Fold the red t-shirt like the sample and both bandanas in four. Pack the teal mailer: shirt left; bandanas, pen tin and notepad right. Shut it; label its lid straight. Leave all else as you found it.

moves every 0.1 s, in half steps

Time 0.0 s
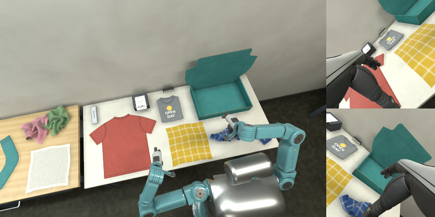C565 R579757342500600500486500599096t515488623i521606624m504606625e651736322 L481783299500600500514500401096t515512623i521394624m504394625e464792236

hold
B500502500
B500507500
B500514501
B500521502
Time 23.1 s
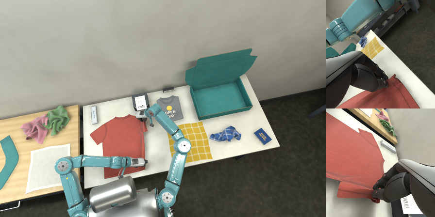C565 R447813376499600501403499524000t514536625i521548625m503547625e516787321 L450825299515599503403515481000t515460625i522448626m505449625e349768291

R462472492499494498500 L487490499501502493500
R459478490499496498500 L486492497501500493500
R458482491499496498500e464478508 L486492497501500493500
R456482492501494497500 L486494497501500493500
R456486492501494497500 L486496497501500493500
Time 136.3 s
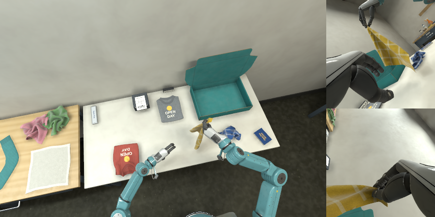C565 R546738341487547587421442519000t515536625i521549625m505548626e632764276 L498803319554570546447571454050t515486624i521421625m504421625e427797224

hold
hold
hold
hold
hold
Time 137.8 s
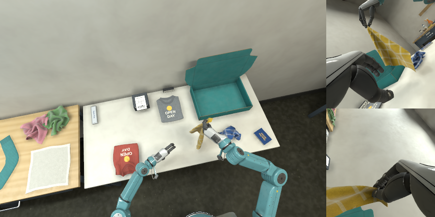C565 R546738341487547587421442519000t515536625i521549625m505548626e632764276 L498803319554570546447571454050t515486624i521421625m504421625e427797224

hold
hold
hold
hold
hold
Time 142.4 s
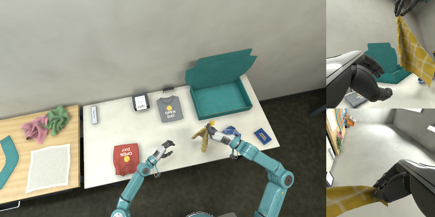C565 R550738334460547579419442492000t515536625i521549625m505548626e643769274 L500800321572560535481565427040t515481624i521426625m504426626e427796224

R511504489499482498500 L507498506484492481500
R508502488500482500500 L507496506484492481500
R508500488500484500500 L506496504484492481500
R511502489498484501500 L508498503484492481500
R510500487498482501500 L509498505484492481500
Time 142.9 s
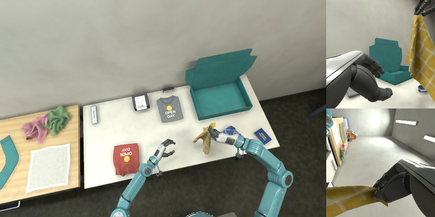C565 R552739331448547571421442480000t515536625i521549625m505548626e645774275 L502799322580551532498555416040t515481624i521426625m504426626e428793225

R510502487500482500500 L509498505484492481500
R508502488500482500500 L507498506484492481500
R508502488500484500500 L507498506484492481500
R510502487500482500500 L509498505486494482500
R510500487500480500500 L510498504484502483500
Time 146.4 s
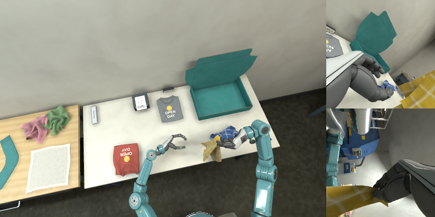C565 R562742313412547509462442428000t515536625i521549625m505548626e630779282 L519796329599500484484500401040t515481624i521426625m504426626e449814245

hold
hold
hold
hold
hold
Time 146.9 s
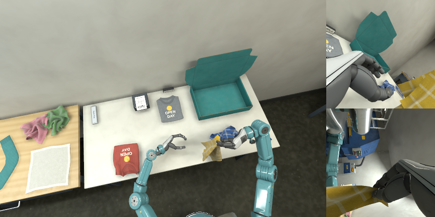C565 R562742313412547509462442428000t515536625i521549625m505548626e630779282 L519796329599500484484500401040t515481624i521426625m504426626e449814245

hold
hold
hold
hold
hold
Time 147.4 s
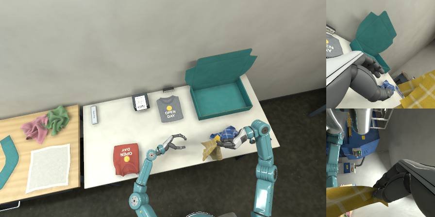C565 R562742313412547509462442428000t515536625i521549625m505548626e630779282 L519796329599500484484500401040t515481624i521426625m504426626e449814245

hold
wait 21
L508498503500504500500
L516496508500508500500
L529494512500512500500
L534494514500516500500
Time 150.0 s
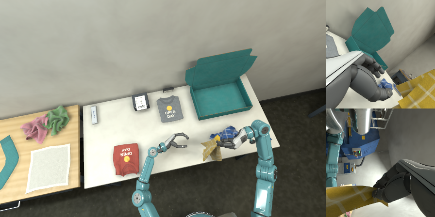C565 R562742313412547509462442428000t515536625i521549625m505548626e630779282 L524795330597500477477500403040t515481624i521426625m504426626e453813248

L538492513500518500500
L539492512501518502500
L539492510500518500500
L539494510500518500500
L537496507500516500500
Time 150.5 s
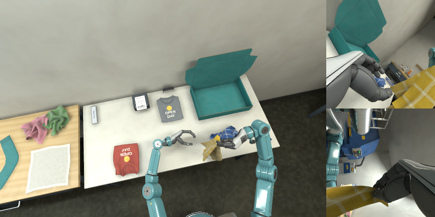C565 R562742313412547509462442428000t515536625i521549625m505548626e630779282 L534793333592500461461500408040t515481624i521426625m504426626e469806258

L536496503500514500500
L535496497500512500500
L537498489501508502500
L534498482501506502500
L530500477500506500500
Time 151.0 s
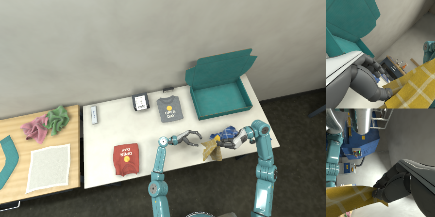C565 R562742313412547509462442428000t515536625i521549625m505548626e630779282 L543792330588500453453500412040t515481624i521426625m504426626e478803261

L524500479500506500500
L518500486500504500500
L510500492
L503500497
hold
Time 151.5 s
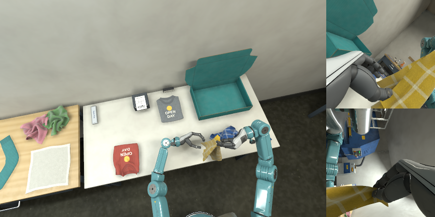C565 R562742313412547509462442428000t515536625i521549625m505548626e630779282 L546792327587500450450500413040t515481624i521426625m504426626e477806260

hold
L502500499t500495500i500504500m500506499
L506500498
hold
Lt500497500i500504500m500505500
Lt500497500
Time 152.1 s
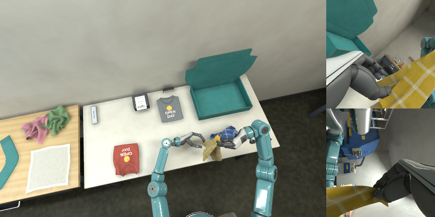C565 R562742313412547509462442428000t515536625i521549625m505548626e630779282 L547792327587500450450500413029t515476624i521431625m504433625e477806260

Li500503500m500504500
Lt500497500i500503500m500505500
Lt500497500i500503500
Lt500497500i500504500m500504500
Lt500497500m500505500
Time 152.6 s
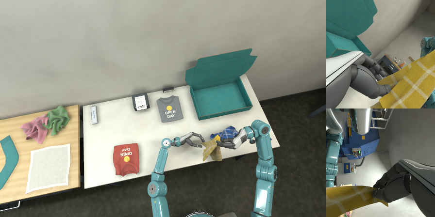C565 R562742313412547509462442428000t515536625i521549625m505548626e630779282 L547792327587500450450500413019t516472624i521436625m504439625e477806260

Lt499497500i500504500
Lt499497500i500504500m500505500
Lt500496500m500505500
Lt500496500i500504500m500505500
Lt500496500i500504500m500505500
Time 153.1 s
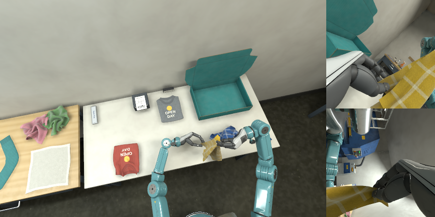C565 R562742313412547509462442428000t515536625i521549625m505548626e630779282 L547792327587500450450500413008t515467624i521441625m504446625e477806260

Lt500496500i500504500m500504500
Lt500496500i500504500
Lt500496500i500504500
Lt500496500i500504500m500502500
Lt500496500i500505500m500504500
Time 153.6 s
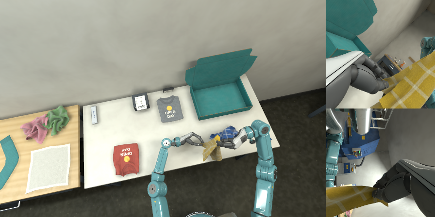C565 R562742313412547509462442428000t515536625i521549625m505548626e630779282 L547792327587500450450500413000t515462624i521446625m504450626e477806260

Lt500495500i500505500
Lt500494500i500506499
Lt500496499i500503499
Lt501491497i499506498m500505498
Lt501487496i499508497m500506497
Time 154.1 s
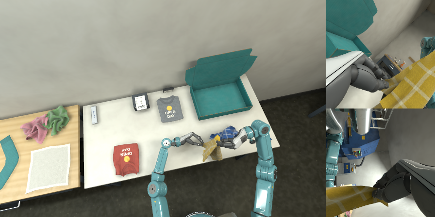C565 R562742313412547509462442428000t515536625i521549625m505548626e630779282 L547792327587500450450500413000t515463625i521449626m504451627e477806260

Lt501486496i499509497
hold
hold
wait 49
L494498500503498503500
R499502503500502500500 L487494499507494506500
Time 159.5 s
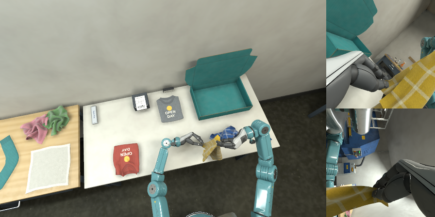C565 R562742313412547509462442428000t515536625i521549625m505548626e630779282 L546792327587501451451500413000t515462626i521450626m503451627e476806260

R500502504500506500500 L478490500513490510500
R500502504500508500500 L473486502516488513500
R500502506500508500500 L470484501519486516500
R499504507500508500500 L470482499519484516500
R499504507500510500500 L470482499519484516500
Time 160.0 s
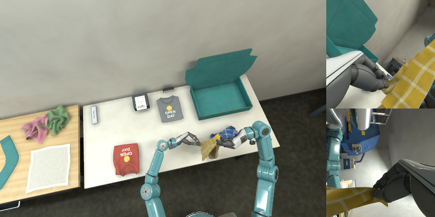C565 R562742315413547515457442430000t515536625i521549625m505548626e633780281 L539789327591519463461508408000t515462626i521450626m503451626e466804257

R499506507500510500500 L471482499519484516500
R499506507500508500500 L471482499519484516500
R499506507500508500500 L471482497519484516500
R500506506500508500500 L473482496519486516500
R500506506500510500500 L474482495519486516500
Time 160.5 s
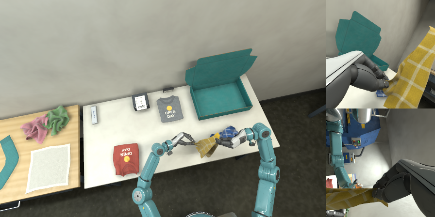C565 R561744317414547522452442434000t515536625i521549625m505548626e636782281 L532785327591538481472520406000t515462626i521450625m503452626e455800252

R499506507500510500500 L474482493519484516500
R499506507500512500500 L474482493518484517500
R499508507500512500500 L474480493518484517500
R499510507500512500500 L475478493519484516500
R497512508500512500500 L475478493519484516500
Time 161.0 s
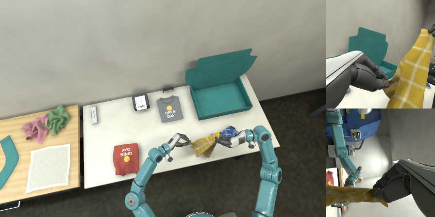C565 R561746319417547531445442440000t515536625i521549625m505548626e639785280 L525781327585552503483533407000t516462626i521450626m503452626e446794246

R499512507500512500500 L475480493519486516500e470466473
R499512507500512500500 L475478493520486518500e475466476
R499512509500512500500 L475478493519484516500e477470475
R497512508500512500500 L480478493519484516500
R497512508500512500500 L480480493519484516500
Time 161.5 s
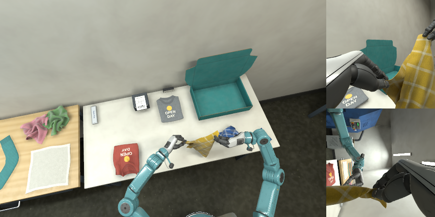C565 R560749322421547540438442446000t515536625i521549625m505548626e643788278 L518775325574562525489547413000t516461626i521450626m503452626e439786239

R499512509501512502500 L481480495518484517500
R499512507501512502500 L483480494518484517500
R499514507500512500500 L484480493520484518500
R499512507500510500500 L486482493520486518500
R499512507500510500500 L487482494519486516500
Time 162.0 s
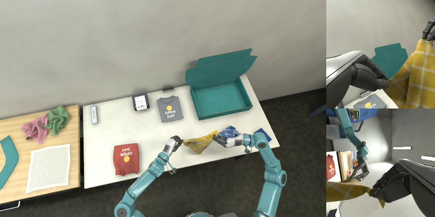C565 R560753324426547548433442453000t515536625i521549625m505548626e647790277 L513770325559566546493561421000t516461625i521450626m503452626e436781235

R499512507500510500500 L487484494519484516500
R498514505500510500500 L489484494519484516500
R498514505500510500500 L489484494518484517500
R498512505500510500500 L489484494518484517500
R499512507500512500500 L491484493519484516500m501504498
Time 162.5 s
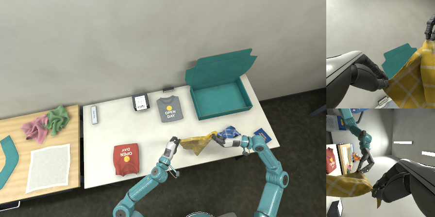C565 R560756326431547555429442460000t515536625i521549625m505548626e650792275 L509766324541564565494573432000t516461625i521450626m503453626e435781233

R496512506500512500500 L491484493519484516500
R498514505500510500500 L491486495519484516500e499494498
R498514505500510500500 L493486494519486516500e503494501
R498512505500510500500 L495486493517486515500
R500508504500508500500 L496488495513488512500
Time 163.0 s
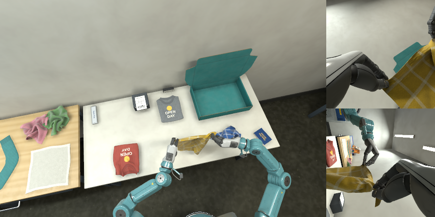C565 R559760328436547562425442467000t515536625i521549625m505548625e652792274 L506761323522556580491583444000t516461625i521450626m504453626e435780234

R501506504 L497492497510492509500
R501504502500502500500
L497500499501498502500
hold
hold
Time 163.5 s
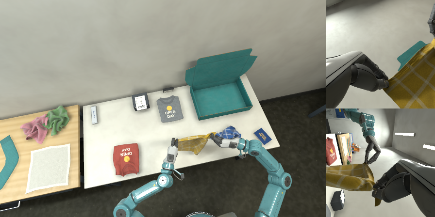C565 R559761328438546563425442468000t515536625i521550625m505548625e653792273 L506760322517553583490585448000t516461626i521450626m504453626e435780234

L498500501500500500500
hold
hold
hold
hold
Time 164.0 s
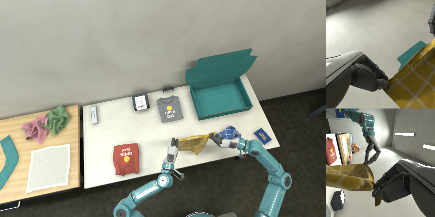C565 R559761328438546563425442469000t515536625i521550625m505548625e653792273 L506760322517553583490585448000t516461626i521450626m504453626e435780234

hold
hold
hold
hold
hold
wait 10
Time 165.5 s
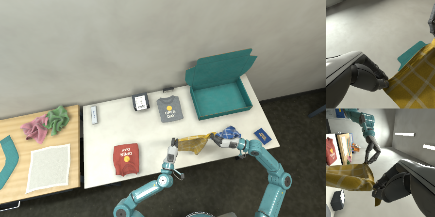C565 R559761328438546563425442469000t515536625i521550625m505548625e653792273 L506760322517553583490585448000t516461625i521450626m504453626e435780234

R503504501494502502500 L503496501
R503508501489502504500 L504490500
R501512502483502507500 L509484501500500500500
R499516503478502509500 L513478499502498499500
R498518501474502510500 L515476500
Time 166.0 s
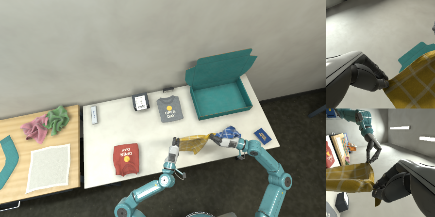C565 R559764329436551557428434479000t515536625i521549625m505548625e654793273 L508756322516552584491585449000t516461625i521450626m504453626e437778236

R498518501475500512500 L517476500
R497518499475500512500 L519476499503498501500
R496518501473502513500 L519476499
R496518501472502511500 L520476501
R496518501474502510500 L520476501
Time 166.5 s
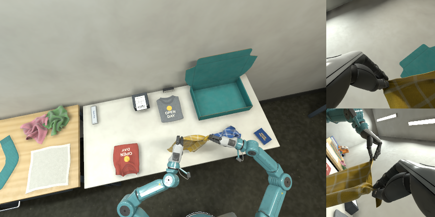C565 R557769328430556544436423497000t515536625i521549625m505548625e655796272 L513750322515551584491586450000t516461625i521450626m504453626e441774239

R498518501475502512500 L519478499502498499500e516480508
R497516499473502513500 L519480499e516482508
R497514499473502513500 L522480500502498499500e516482508
R496516501475502512500e507500495 L522480502
R496516501475502512500 L522480502502498499500
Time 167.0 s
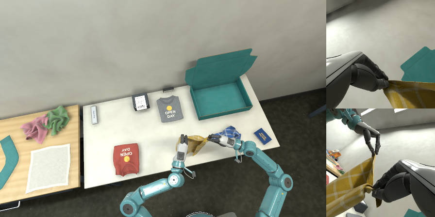C565 R557773328425557532445418518000t515536625i521549625m505548625e656798271 L518744323514550585492586450000t516461625i521450626m504453626e446769242

R496512500475502512500 L522480500
R496516500472502511500 L522482500
R496516501472500511500 L524482501502498499500
R498514501475502512500 L525482498
R496514500475502512500 L526482500503498501500
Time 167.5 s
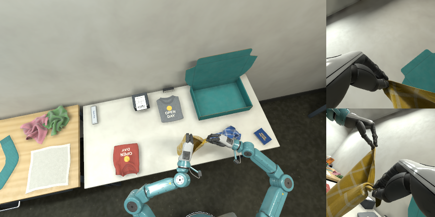C565 R555777328419555519455420539000t515536625i521549625m505548625e657798270 L525739323513549586493587451000t516461625i521450626m504453626e452766245

R496512500475502512500 L524482501
R496512500473502513500 L526484500
R496512500472502511500 L527484502502498499500
R496512500474502510500 L527484502
R496512500475502512500 L527486502502498499500
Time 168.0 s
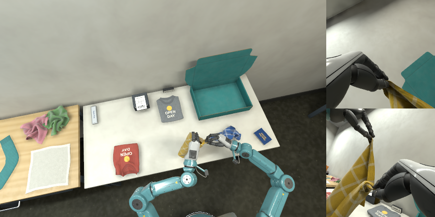C565 R554780327413549508465427559000t515536625i521549625m505548625e658798269 L532735323512548587493588452000t515461626i521450626m504453626e459762247

R496512500477502512500 L526488500
R497510499481500507500 L520490501502500499500
R497506499487500505500 L513490501
R498504501493500503500
L502498499
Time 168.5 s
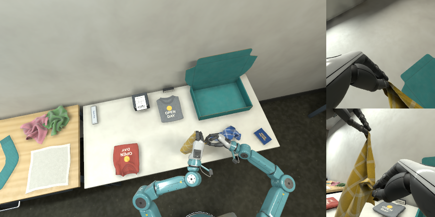C565 R553781327410544502469433568000t516536625i521549625m505548626e659798269 L536733323512547587494588453000t515462626i521450625m504452626e464761249

hold
hold
hold
hold
hold
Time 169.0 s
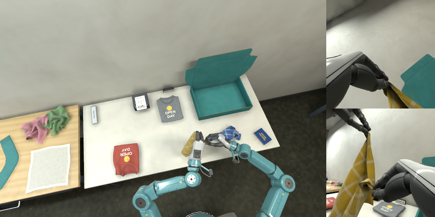C565 R553781327410544502469433568000t516536625i521549625m505548626e659798269 L536733323512547587494588453000t515462626i521451625m504452626e463761249

hold
hold
hold
R502504499494502502500t500509497i499497499m500499499
R504506500489502504500t500498499i500510501m499511500
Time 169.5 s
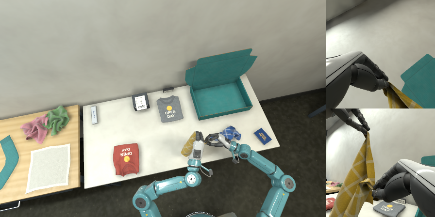C565 R553781327410543502470435570000t515536625i521550625m504549626e659798269 L536733323512547587494588453000t515462626i521451625m504452626e463761249

R507508501481500507500t500486499i500519501m499522500e509496494
R512512502477500512500t500482500i500521500m500524500 Le501494497
R514510503475502512500i500517500
R516512502473502513500i500510499
R517512504471502514500
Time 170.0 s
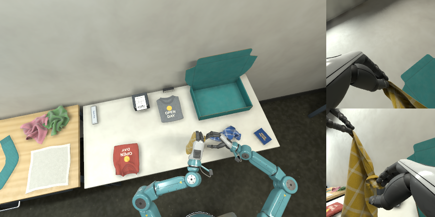C565 R556784327406533494477449583038t515520624i521573626m504574626e662798267 L536733323512547587494588453000t515461626i521451625m504452626e463760249

R519512505470502512500
R519512505472502511500
R521512504473502513500
R524514505473502513500
R523512504473502513500
